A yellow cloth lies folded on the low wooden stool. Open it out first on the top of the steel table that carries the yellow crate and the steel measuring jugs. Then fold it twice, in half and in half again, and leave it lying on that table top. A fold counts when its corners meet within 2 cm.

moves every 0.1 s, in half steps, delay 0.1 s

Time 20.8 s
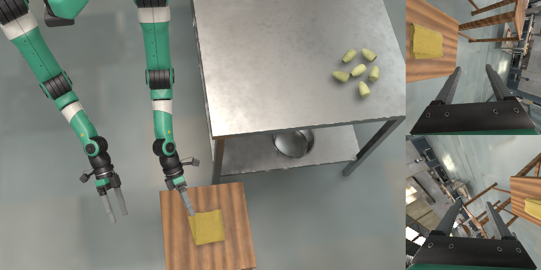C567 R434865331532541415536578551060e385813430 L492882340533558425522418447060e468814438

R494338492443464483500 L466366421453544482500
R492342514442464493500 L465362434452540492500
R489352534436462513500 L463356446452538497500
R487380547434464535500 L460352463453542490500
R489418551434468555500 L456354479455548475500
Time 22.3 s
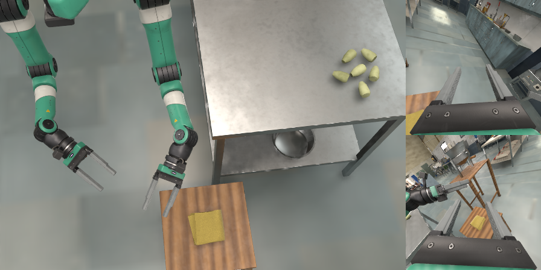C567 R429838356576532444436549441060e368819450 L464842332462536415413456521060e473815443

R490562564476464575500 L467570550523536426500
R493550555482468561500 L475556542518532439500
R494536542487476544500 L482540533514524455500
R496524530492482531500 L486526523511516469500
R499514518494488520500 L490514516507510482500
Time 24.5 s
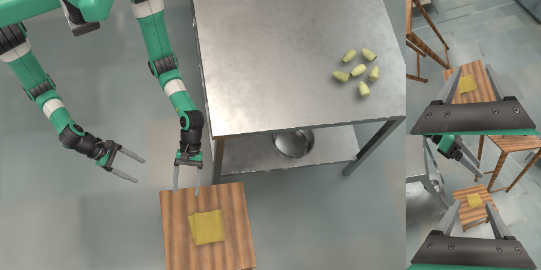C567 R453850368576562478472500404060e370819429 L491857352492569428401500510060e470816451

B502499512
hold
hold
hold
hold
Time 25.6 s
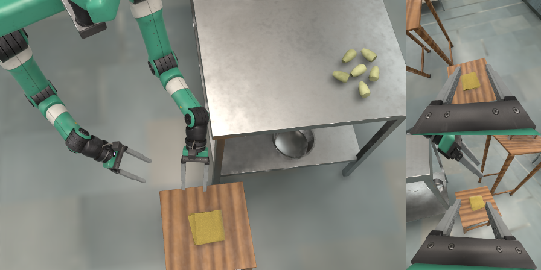C567 R457852369577562482477500403060e371821426 L496859355496569428400500505060e470817453

R500548500e500546500 L500546500e500546500
R500556500e500548500 L500556500e500550500
R500560500e499550501 L500560500e500550500
R500558500e499550501 L500560500e500550500
R500552500e500550500 L500552500e500550500
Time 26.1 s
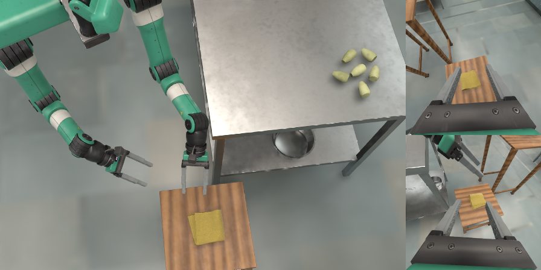C567 R457863369577562482477500403060e371831426 L496870355496569428400500505060e470827453

R500550500e500550500 L500550500e500550500
R500550500e500550500 L500548500e500550500
R500550500e500550500 L500550500e500550500
R500548500e500550500 L500548500e500550500
R500550500e500550500 L500550500e500550500
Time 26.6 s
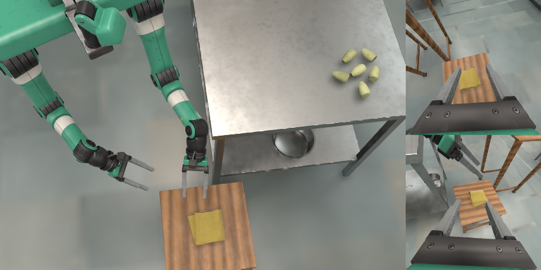C567 R457875369577561482477500403060e371842426 L496881355496569428400500505060e470839453

R500548500e500550500 L500548500e500550500
R500552500e500550500 L500552500e500550500
R500550500e500550500 L500550500e500550500
R500548500e500550500 L500548500e500550500
R500550500e500550500 L500550500e500550500
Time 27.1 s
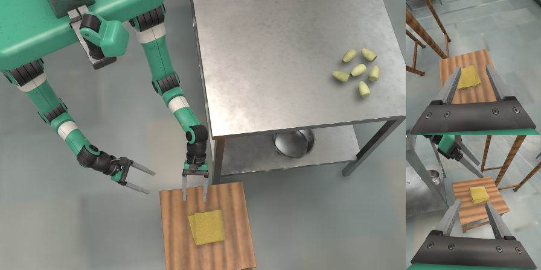C567 R457888369577562482477500403060e371856426 L496894355496569428400500505060e470852453

R500550500e500550500 L500550500e500550500
R500552500e500550500 L500552500e500550500
R500548500e500550500 L500550500e500550500
R500550500e500550500 L500550500e500550500
R500548500e500550500 L500548500e500550500
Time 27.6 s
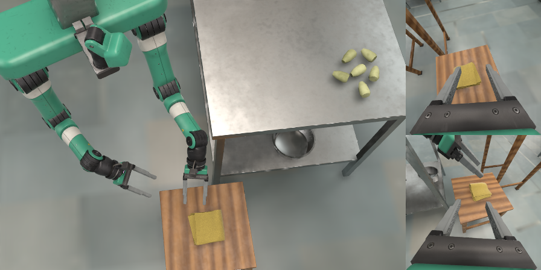C567 R457898369577562482477500403060e371865426 L496904355496569428400500505060e470861453

R500550500e500550500 L500548500e500550500
R500548500e500550500 L500548500e500550500
R500548500e500550500 L500548500e500550500
R500550500e500550500 L500550500e500550500
R500552500e500550500 L500552500e500550500
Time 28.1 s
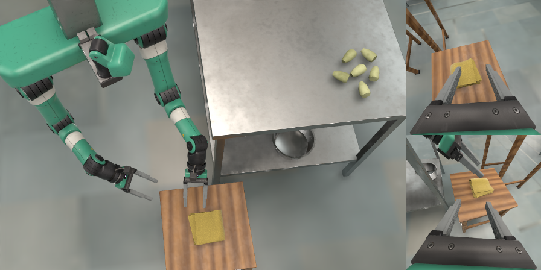C567 R457910369577562482477500403060e371878426 L496916355496569428400500505060e470875453

R500550500e500550500 L500550500e500550500
R500548500e500550500 L500550500e500550500
R500548500e500550500 L500548500e500550500
R500548500e500550500 L500548500e500550500
R500546500e500550500 L500544500e500550500
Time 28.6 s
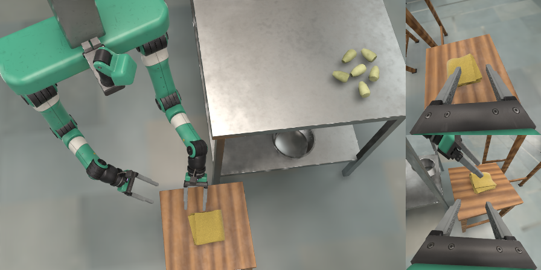C567 R457920369577562482477500403060e371887426 L496926355496569428400500505060e470884453

R500538500e500550500 L500538500e500550500
R500528500e500538500 L500528500e500538500
R500518500e500524500 L500518500e500524500
hold
hold
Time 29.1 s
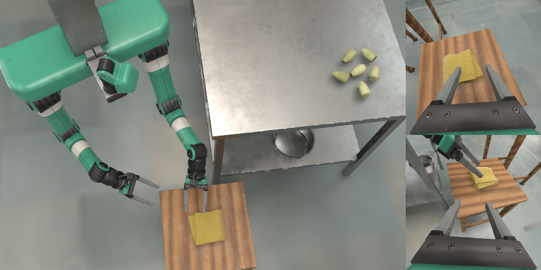C567 R457928369577561482477500403060e371897426 L496934355496569428400500505060e470893453

hold
L513520499503496500503
L528538497506494500500
L545560494507490499500
L552572493507486499500
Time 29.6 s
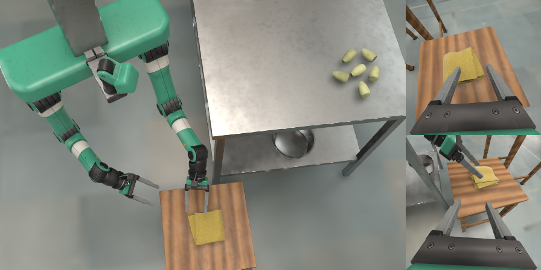C567 R457928369577562482477500403060e371897426 L499939354498571429400500503063e472892450

L542572494506488500500
L527562499
L513546499503496500500
L506534500
L501520501501500499497
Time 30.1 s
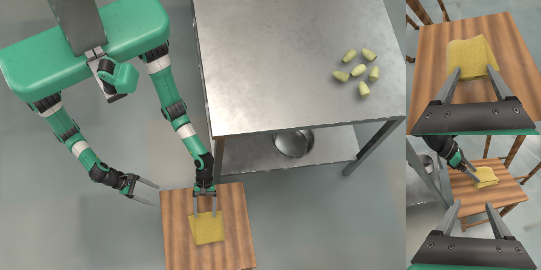C567 R457928369577562482477500403060e371897426 L506951353502573431400500497063e475890446

L500512503
L500508503500500500490
L500508503501500501505
L497508503501500501509
hold
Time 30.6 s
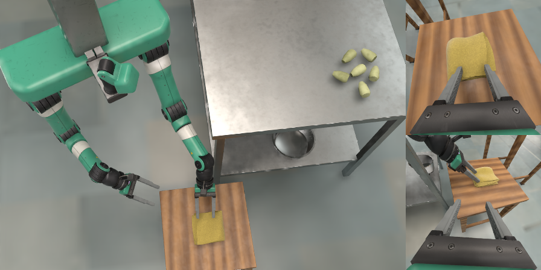C567 R457928369577562482477500403060e371897426 L507953353502572431400500497054e475890446

hold
hold
L497508503503500500496
hold
hold
hold
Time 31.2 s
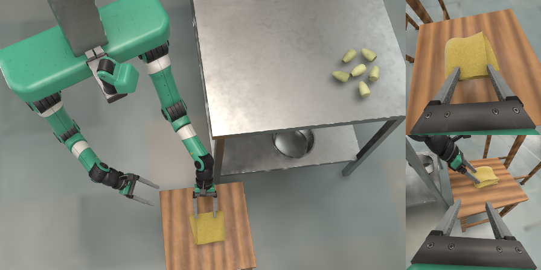C567 R457928369577562482477500403060e371897426 L506953353503573431400501497061e475890446

hold
hold
L496508504501500501490
L496508504501500501490
L496508504501500501490
L496508504503500503490
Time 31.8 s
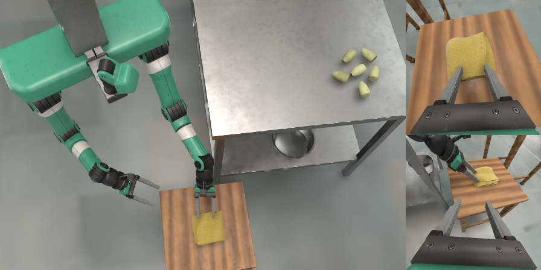C567 R457928369577561482477500403060e371897426 L507953353503572431400501496045e475890446

L494510503503500503490
L494510503501500501490
L494508503503502500490
L493508504503502500490
L493510504504500501490
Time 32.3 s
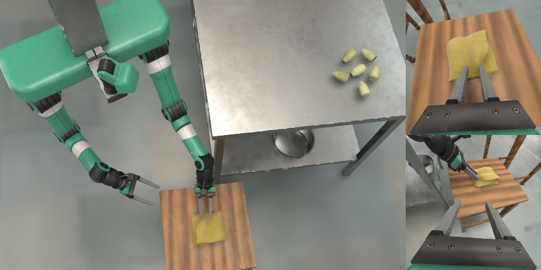C567 R457928369577561482477500403060e371897426 L507953353503572431400501496025e475890446

L493510504501500501490
L492510503501500501491
L492510503501502501491
L493510504504502501493
L493510504504500501493
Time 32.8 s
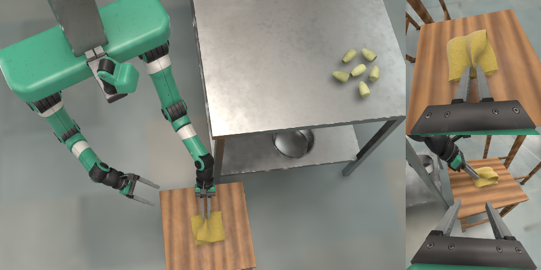C567 R457928369577561482477500403060e371897426 L507953353503572431400501497010e475890446

L494508503501500501495
L494508503501500501495
hold
hold
hold
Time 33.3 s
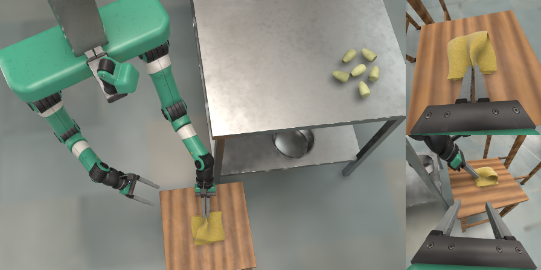C567 R457928369577561482477500403060e371897426 L507952353503572431400500496004e475890446

L493510504
L493510504503502500490
hold
L494510503
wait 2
R496500496 L484486501504506501500
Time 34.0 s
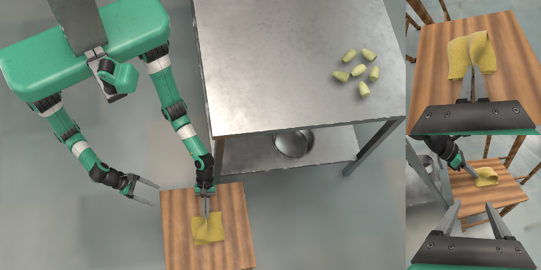C567 R457928369577561482477500403060e371897426 L507952353503572431400501496004e475890446

R494498492 L475458497506510503500
R492498486499500499500 L463426492506516503500
R492498483 L460400489506520503500
R492498480500500497500 L460388489510520504500
R492498480 L460384489516516507500
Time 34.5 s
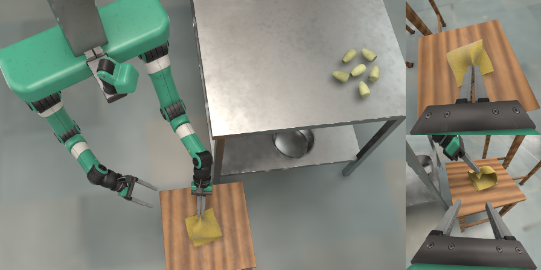C567 R456928366577561482477500403060e371897425 L500936352495575434400499507004e474890445

R493498479500500497500 L460384489521510510500
R493498479 L462382490527506513500
R494498477499500499500 L465384493528502514500
R496498479499500499500 L469390497530498516500
R496496479 L476416501521488518500
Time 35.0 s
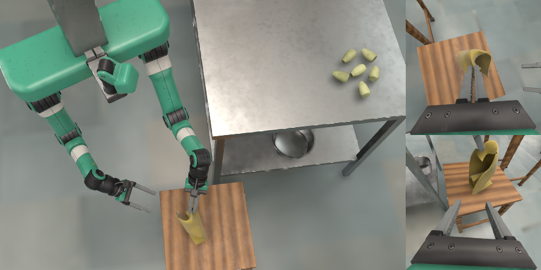C567 R454927362578560482478500403060e373897423 L492913350486584448401490510004e477884434

R496496479500500497500 L483444503511476523500
R496498479 L489466506506466525500
R497498480 L493474507503462525500
R499496479499500499500 L494476508501462524500
R500496477499500499500 L496478507501462524500
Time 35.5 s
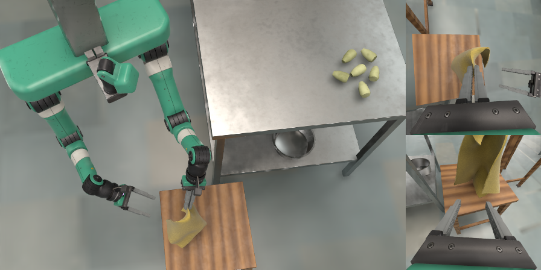C567 R454927356579558482478500403060e374897419 L489901351482585450406471485004e480879428

R501498479 L496480507501462524500
R501496479500500497500 L496480507501464524500
R503496477 L494478508501464524500
R503496477 L494478508501462524500
R504498479499502499500 L494478508503462525500
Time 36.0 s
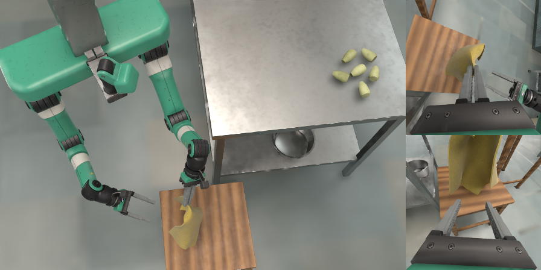C567 R454926352580557482478500402060e376896416 L488897352482582446419456462004e479880429

R506496480 L496480507503464523500
R507496484 L496482507503468520500
R507496487 L497486506501474516500
R506498492 L497490503501482513500
R503500494 L499494501500488508500
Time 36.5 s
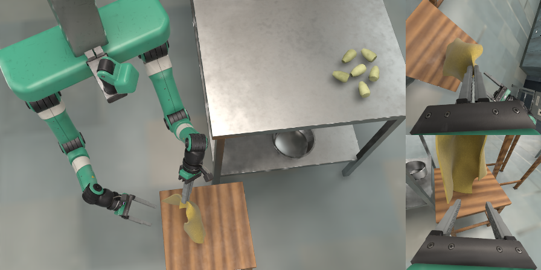C567 R456925348581556481477500403060e377896413 L487893354483580442438446443004e479881431

hold
R501500499 L500498500
hold
hold
hold
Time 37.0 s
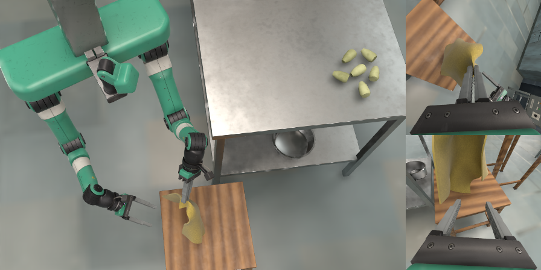C567 R456925348580556481477500403060e378896412 L487892354483579442442444441004e479881431

hold
hold
hold
hold
hold
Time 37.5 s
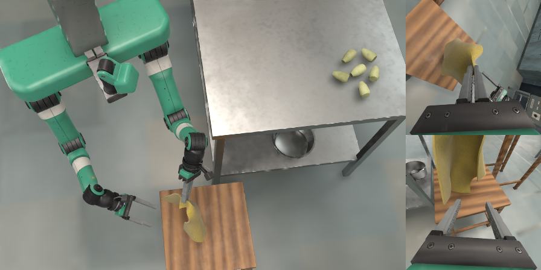C567 R456925348580556481477500403060e378896412 L487892354483579442442444441004e479881431

hold
hold
hold
hold
hold
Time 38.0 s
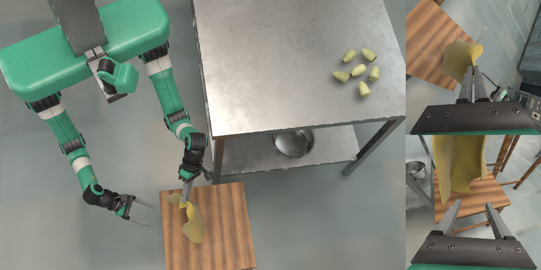C567 R456925348580556481477500403060e378896412 L487892354483579442442444441004e479881431

hold
hold
hold
hold
hold
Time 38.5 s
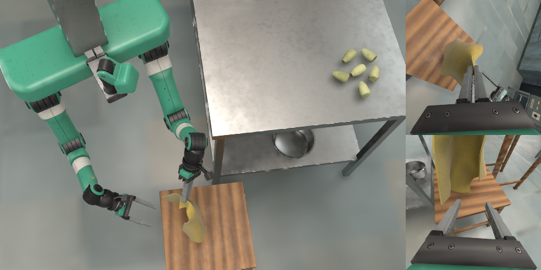C567 R456925348580556481477500403060e378896412 L487892354483579442442444441004e479881431

hold
hold
hold
R521498487500504497490
R547498473500508497500
R578496456499514496500
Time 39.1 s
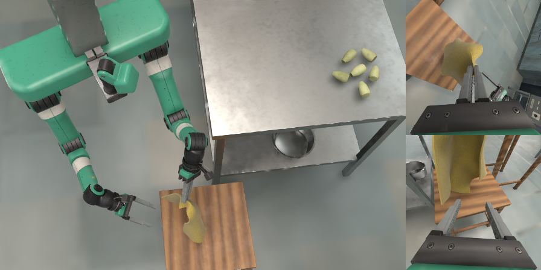C567 R457925347581556481476500403056e378896412 L487892354483579442442444441004e479881431

R596496449499516496500
R605504446499516496500
R602514449497514497500
R586524459499510499500
R569528470
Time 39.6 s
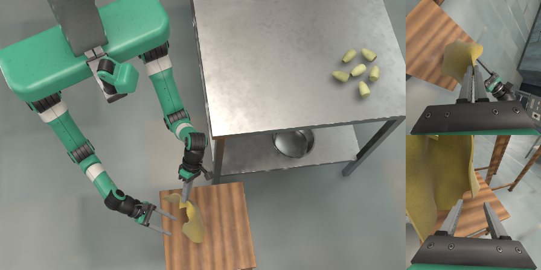C567 R477926337580553472466500406050e390891401 L487892354483579442442444441004e479881431

R548526480
R531522486
R516514493
hold
hold
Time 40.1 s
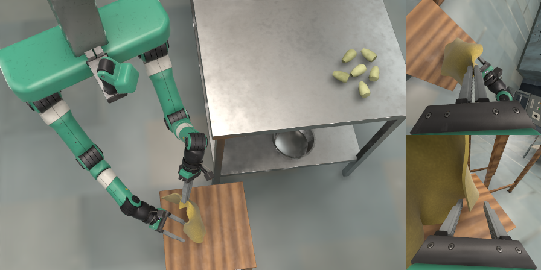C567 R488931332579553470464500407050e399885394 L487892354483579442442444441004e479881431

hold
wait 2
R500500500500500500460
R500500500500500500460
R500500500500500500460
R500500500500500500461
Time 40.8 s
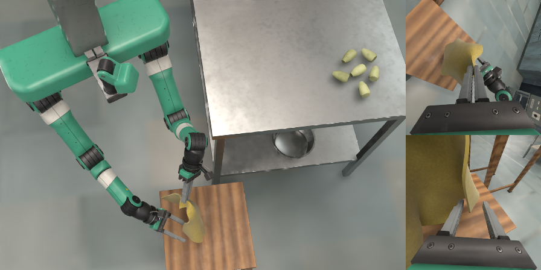C567 R488931332579553470464500407039e399885394 L487892354483579442442444441004e479881431

hold
hold
hold
hold
hold
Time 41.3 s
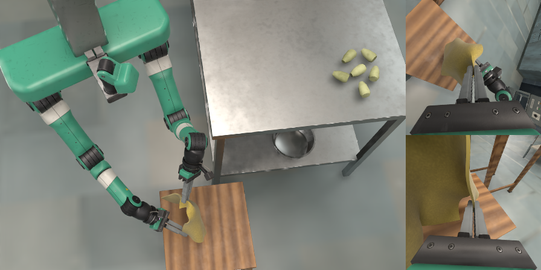C567 R488931332579553470464500407003e399885394 L487892354483579442442444441004e479881431

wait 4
R500498500 L500498500
R500490500e500492500 L500490500e500492500
R500480500e500480500 L500480500e500480500
R500468500e500466500 L500466500e500466500
R500456500e500456500 L500456500e500456500
R500446500e499452501 L500446500e501448499
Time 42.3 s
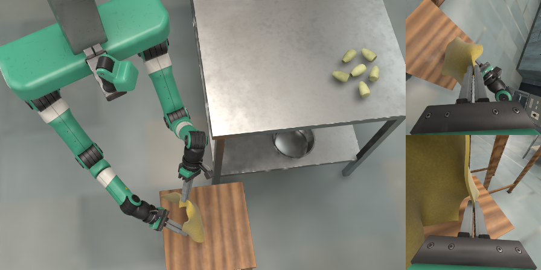C567 R488926332579553470464500407003e399880394 L487887354483579442442444441004e479876431

R500438500e499450501 L500438500e503444494
R500440500e499450501 L500438500e503444494
R500444500e500450500 L500444500e501446499
R500450500e500450500 L500450500e500450500
R500452500e500450500 L500454500e499452501
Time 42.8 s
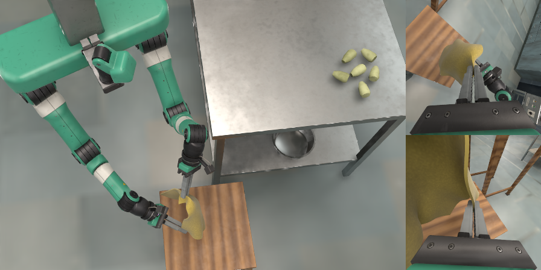C567 R488913332579553470464500407003e399869395 L487873354483579442442444441004e479864430

R500452500e500450500 L500452500e500452500
R500450500e500450500 L500450500e500450500
R500450500e500450500 L500450500e500450500
R500450500e500450500 L500450500e500450500
R500450500e500450500 L500450500e500450500
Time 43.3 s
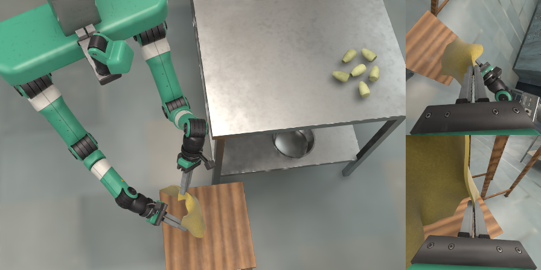C567 R488903332579553470464500407003e399860395 L487863354483579442442444441004e479855430

R500450500e500450500 L500450500e500450500
R500450500e500450500 L500450500e500450500
R500452500e500450500 L500452500e499452501
R500452500e500450500 L500452500e500452500
R500452500e500450500 L500452500e500452500
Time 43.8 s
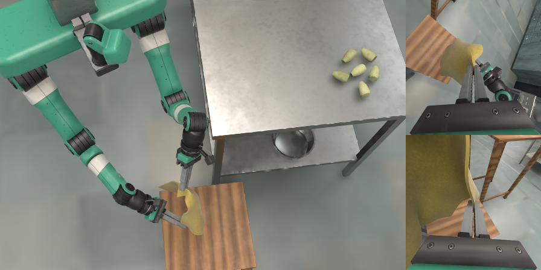C567 R488891332579553470464500407003e399849395 L487852354483579442442444441004e479844430

R500452500e500450500 L500452500e500452500
R500452500e500450500 L500452500e500452500
R500456500e500450500 L500456500e500452503
R500464500e501448499 L500464500e497456506
R500474500e501462499 L500476500e497468506
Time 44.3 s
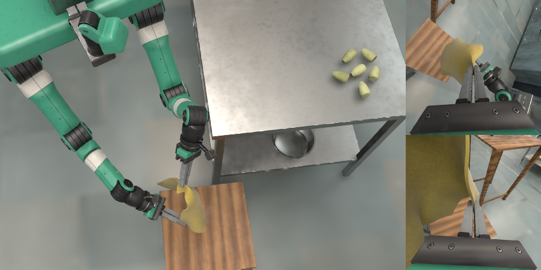C567 R488880332579553470464500407003e399835395 L487841354483580442442444441004e479831430

L500486500
hold
hold
L500498500
hold
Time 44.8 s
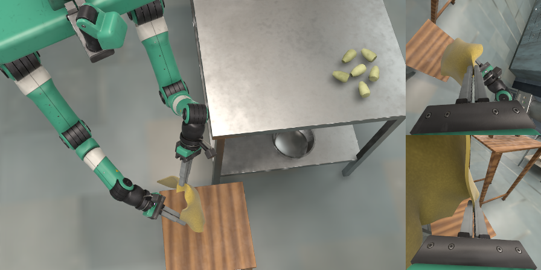C567 R488879332579553470464500407003e399833394 L487840354483580442442444441004e479829431

hold
hold
hold
R492486497 L501498496496504496500
R482472496 L503498494492510489500
